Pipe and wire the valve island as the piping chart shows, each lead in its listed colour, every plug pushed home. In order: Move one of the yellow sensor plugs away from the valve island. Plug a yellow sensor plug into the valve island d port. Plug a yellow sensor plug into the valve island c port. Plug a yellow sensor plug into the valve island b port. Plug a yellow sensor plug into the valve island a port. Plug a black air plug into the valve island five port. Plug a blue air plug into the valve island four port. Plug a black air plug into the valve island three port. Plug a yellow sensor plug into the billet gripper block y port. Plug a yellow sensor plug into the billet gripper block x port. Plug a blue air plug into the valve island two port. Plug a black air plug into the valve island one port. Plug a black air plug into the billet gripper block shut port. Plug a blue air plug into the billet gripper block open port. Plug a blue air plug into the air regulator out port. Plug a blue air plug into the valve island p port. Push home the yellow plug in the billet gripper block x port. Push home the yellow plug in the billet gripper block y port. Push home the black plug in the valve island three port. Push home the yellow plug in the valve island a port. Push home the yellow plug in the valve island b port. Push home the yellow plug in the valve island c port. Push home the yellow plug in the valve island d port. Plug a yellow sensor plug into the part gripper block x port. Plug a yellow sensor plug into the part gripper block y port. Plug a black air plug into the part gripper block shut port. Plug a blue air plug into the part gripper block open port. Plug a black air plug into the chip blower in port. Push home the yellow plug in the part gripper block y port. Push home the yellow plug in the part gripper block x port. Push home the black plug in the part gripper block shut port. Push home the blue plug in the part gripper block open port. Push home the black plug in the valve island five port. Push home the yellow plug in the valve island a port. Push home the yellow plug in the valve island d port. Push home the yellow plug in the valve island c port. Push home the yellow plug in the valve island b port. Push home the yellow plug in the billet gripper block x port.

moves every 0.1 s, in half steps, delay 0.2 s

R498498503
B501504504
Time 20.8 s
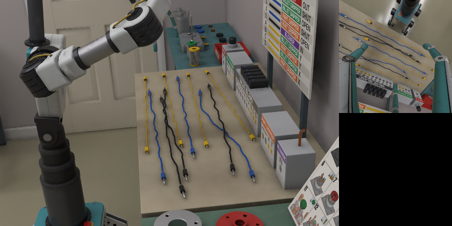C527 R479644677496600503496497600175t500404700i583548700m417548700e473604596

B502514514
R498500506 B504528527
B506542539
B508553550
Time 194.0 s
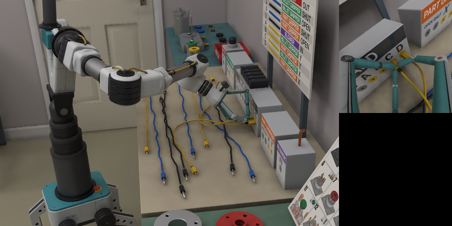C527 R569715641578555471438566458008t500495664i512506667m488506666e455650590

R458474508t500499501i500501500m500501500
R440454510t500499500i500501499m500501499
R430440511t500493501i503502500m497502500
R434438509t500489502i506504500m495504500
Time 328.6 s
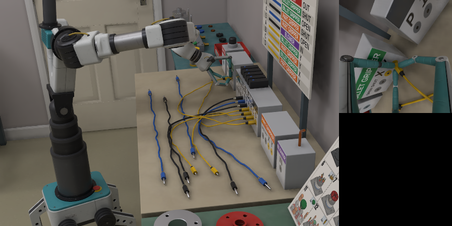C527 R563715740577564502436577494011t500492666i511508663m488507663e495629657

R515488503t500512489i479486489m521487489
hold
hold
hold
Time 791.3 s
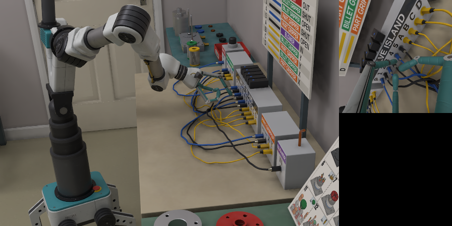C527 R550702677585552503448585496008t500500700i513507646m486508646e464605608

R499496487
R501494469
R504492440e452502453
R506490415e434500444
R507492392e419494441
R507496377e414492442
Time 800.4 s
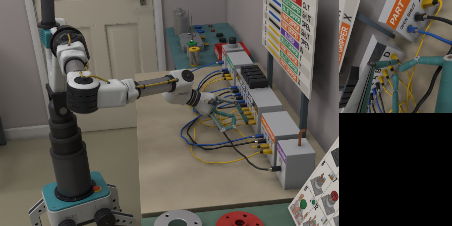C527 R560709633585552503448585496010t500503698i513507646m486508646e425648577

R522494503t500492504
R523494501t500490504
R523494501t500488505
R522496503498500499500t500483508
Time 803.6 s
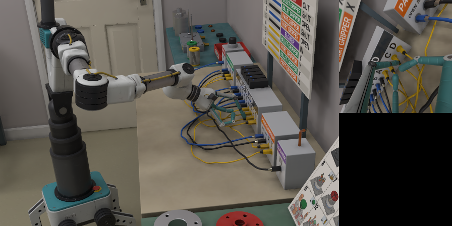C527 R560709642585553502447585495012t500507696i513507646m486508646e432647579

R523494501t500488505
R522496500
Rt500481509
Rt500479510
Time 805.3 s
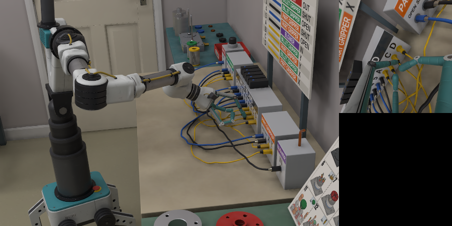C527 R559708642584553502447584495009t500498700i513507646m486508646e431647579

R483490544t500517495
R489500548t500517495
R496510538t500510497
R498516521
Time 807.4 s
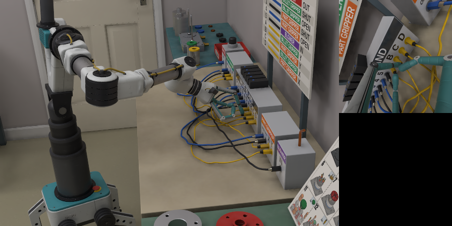C527 R561707651584553502447584495018t500515693i513507646m486508646e439646582

Rt500472512
R519500501t500473510
R514500500t500472510
R507500500
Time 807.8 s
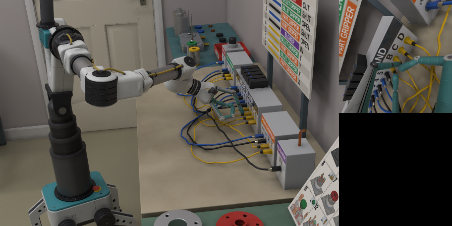C527 R561707651584554502446584495016t500513695i513507646m486508646e439646582

R497500498t500472510
R487498498t500472509
R477488499t500473509
R471474504t500476507
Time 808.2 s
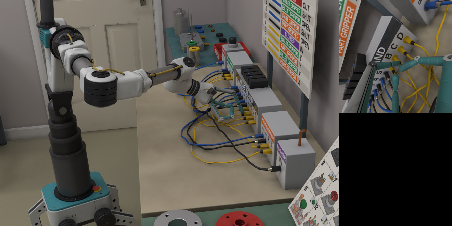C527 R559708651584554502446584495012t500507696i513507646m486508646e438646581

R466472523t500503500
R464468539t500517496
R473476547t500518495
R483482544
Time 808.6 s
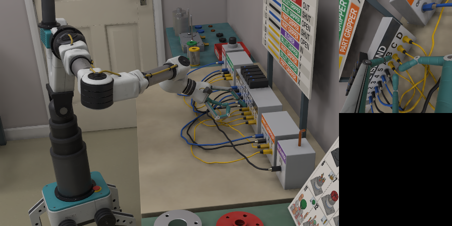C527 R556706651585553502448585495020t500482705i513507646m486508646e435647580

R490490529
hold
Rt500501500
hold
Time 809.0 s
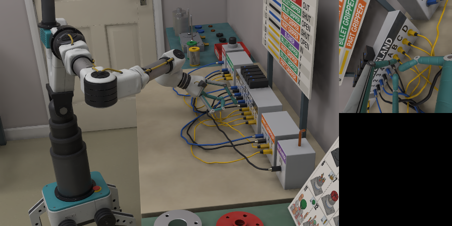C527 R552702658585552502448585495008t500499700i513507646m486508646e438646581

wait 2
R497496515
R495494533
R495494564
R494494588
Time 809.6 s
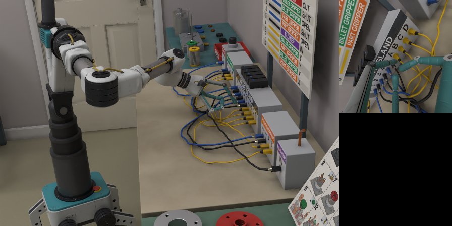C527 R552702659585552502448585495008t500500700i513507646m486508646e439646581

R494492616
R492492634e622474580
R490492645e629472598
R489492646e624472610
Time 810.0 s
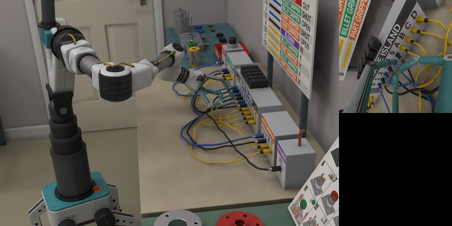C527 R551702672585552503448585495008t500500700i513507646m486508646e451644588

R488494641e612478616
R485498637e600484620
R484502631e587488621
R484502629
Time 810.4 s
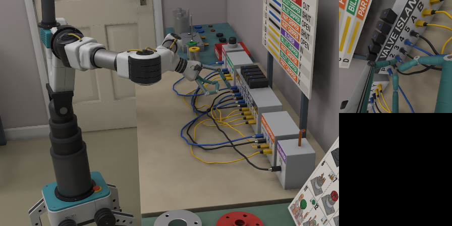C527 R550701697585552503448585495008t500500700i513507646m486508646e474639607

R484504624
R485504620
R485506608e540506609
R488502593
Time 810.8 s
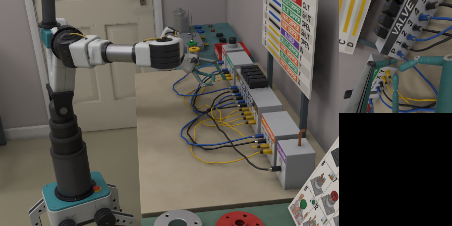C527 R548702720585552502448585495008t500500700i513507646m486508646e488638630

R490500565
R492500540
R495498518
R496498509
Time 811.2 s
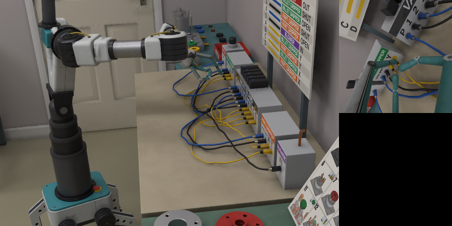C527 R546703737585553502448585495008t500500700i513507646m486508646e494639648

hold
hold
hold
R501500510
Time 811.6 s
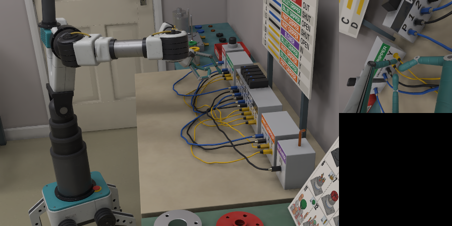C527 R546703739585552502448585495008t500500700i513507646m486508646e495639650

R503504521
R508510539
R508514549
R509518544
R508518532
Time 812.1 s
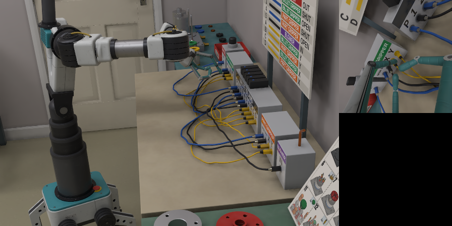C527 R547705743585553502448585495008t500500700i513507646m486508646e496640653

R506518516
R507518504
R509512501
R512504501
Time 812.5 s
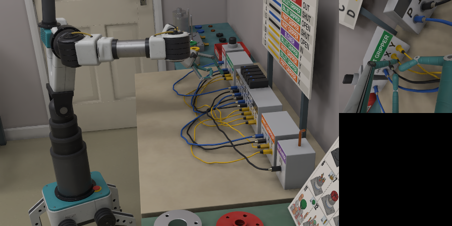C527 R549708748585552502448585495008t500500700i513507646m486508646e497643659

R513498502e500496493
R513496502e499494497
R518494502
R519494503t500496501
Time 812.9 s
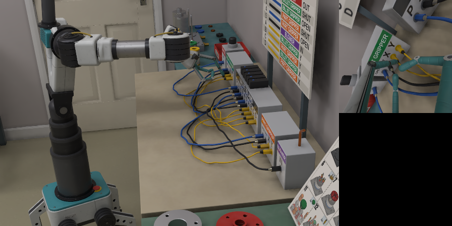C527 R550709748585552503448585495010t500503699i513507646m486508646e497643659

R522494503t500493503
R522496503t500490504
R521496502
R521496502
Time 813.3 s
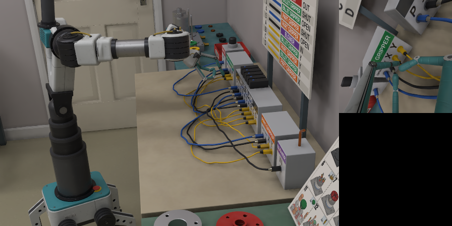C527 R552708749585553502447585495014t500510695i513507646m486508646e497642659

Rt500485506
Rt500483507
Rt500480508
Rt500478509
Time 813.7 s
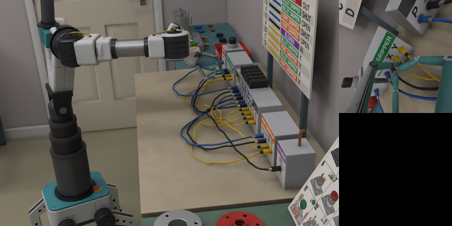C527 R553708749585553502447585495016t500513693i513507646m486508646e497642659

Rt500476510
Rt500474511
Rt500473510
Rt500473510
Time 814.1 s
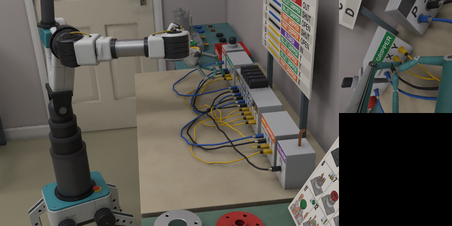C527 R553708749584554502447584495015t500511694i513507646m486508646e497642659

R512500501t500472510
R506498499
R494498498
R484496499
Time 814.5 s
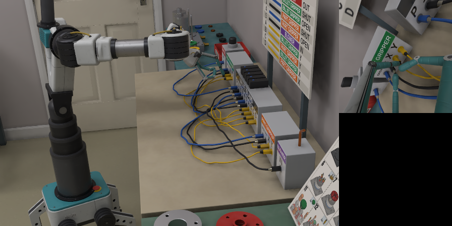C527 R552708749584554502446584495013t500508695i513507646m486508646e497642659

R476486501t500477508
R471476504t500483506
R463472523t500511498
R465472542t500517496e504486541
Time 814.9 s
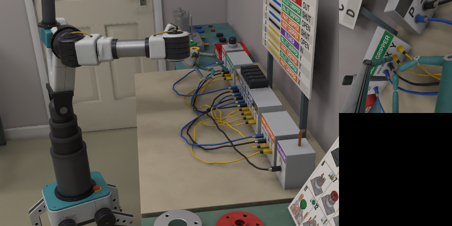C527 R550707748585553502447585495019t500483704i513507646m486508646e497642659

R475478551t500515495
R484484545
R491490528t500502499
hold
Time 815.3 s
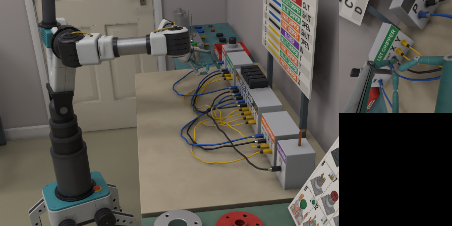C527 R545703755585552502448585495009t500499700i513507646m486508646e497640665

hold
hold
hold
R490490501
R481480499
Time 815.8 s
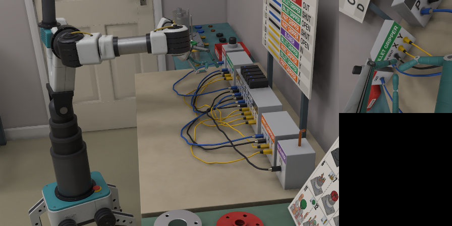C527 R544703757585552502448585495008t500500700i513507646m486508646e497640668

R468464498
R459454497
R452448492499500502500
R450448488501500503500
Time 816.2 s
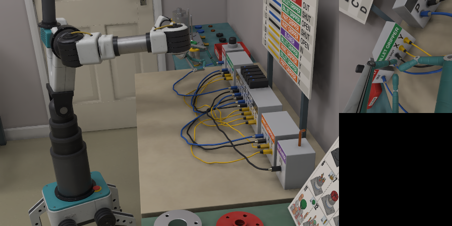C527 R541699757585552503448585495008t500500700i513507646m486508646e497639668

R455452482499500504500
R461462476498500506500
R468470472498500506500
R472474469500500507500e494480469
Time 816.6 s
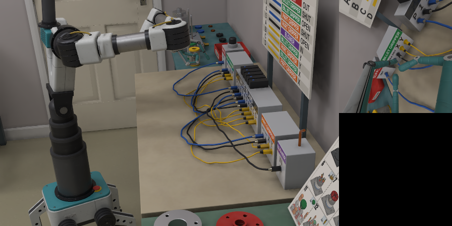C527 R533691754584554503446584495008t500500700i513507646m486508646e497635667

R473476468500500507500
R474476471500500507500
R472478469499502509500
R474478471499502509500
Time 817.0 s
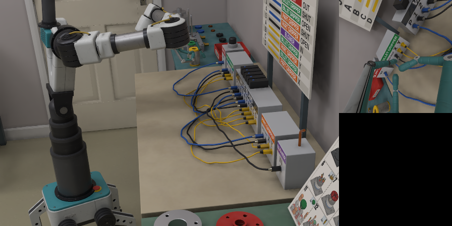C527 R528687749582558503443582495008t500500700i513507646m486508646e496631662

R472476469497500508500
R472474469498500506500
R472476469498500506500
R472476469500500507500
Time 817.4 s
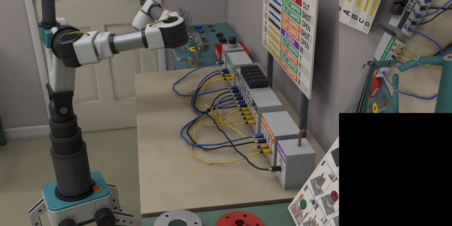C527 R524684743579561502439579495008t500500700i513507646m486508646e495629657

R474476471499500509500
R472476469499500509500
R472476469499502509500
R472478469500502507500
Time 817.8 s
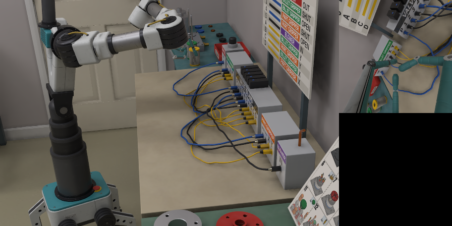C527 R519680738576565502435576494008t500500700i513507646m486508646e494627651

R474476471498502506500
R474478471498500506500e487484465
R473476472497500508500e486472464
R474476471499500509500e481464461
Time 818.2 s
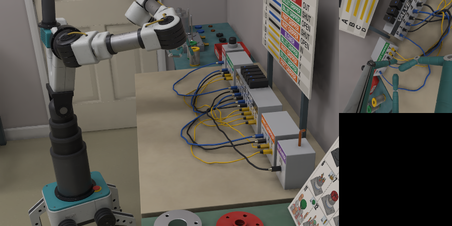C527 R515677732573568502432573494008t500500700i513507646m486508646e492625646

R475478473500500507500e481472463
R480482477500500507500
R484486484
R488492489
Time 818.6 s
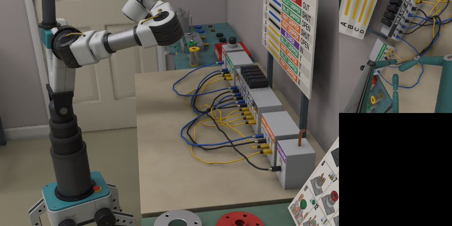C527 R511674727570571502429570494008t500500700i513507646m486508646e490620641

R493496496
hold
hold
hold
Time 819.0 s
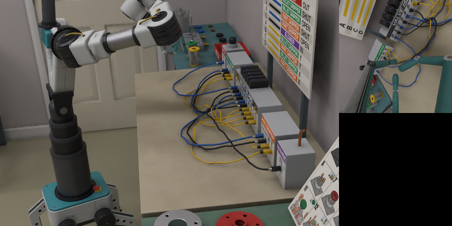C527 R509673725569573502428569494008t500500700i513507646m486508646e488619638

hold
Rt500495502i502501506m499501505
Rt500472507i513508528m487507527
Rt500440507i539523549m461522548
Rt500429502i556532545m444532545
Rt500436493i548528524m452528524
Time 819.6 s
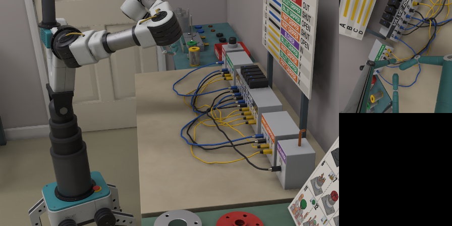C527 R509673725569573502428569494019t500491703i517510656m483510656e488619638

Rt500462492m475515506
Ri514508500m487508500
hold
hold
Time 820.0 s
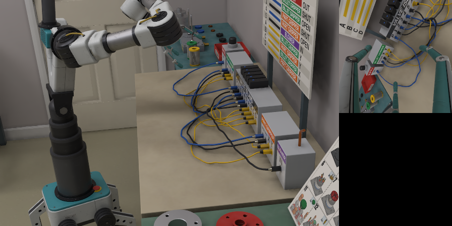C527 R509673725569573502428569494165t500409701i576544700m424544700e488619639

hold
hold
hold
hold
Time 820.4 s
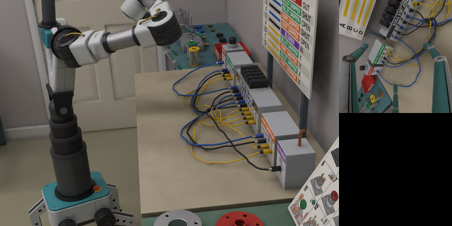C527 R509673725569573502428569494175t500404700i584548700m417548700e488619639

hold
hold
hold
hold
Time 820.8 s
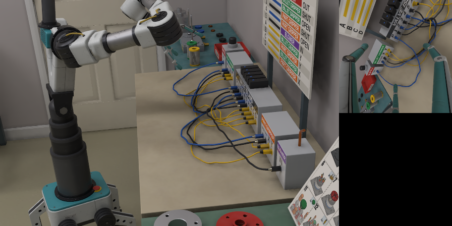C527 R509673725569573502428569494175t500404700i584548700m417548700e488619639

done
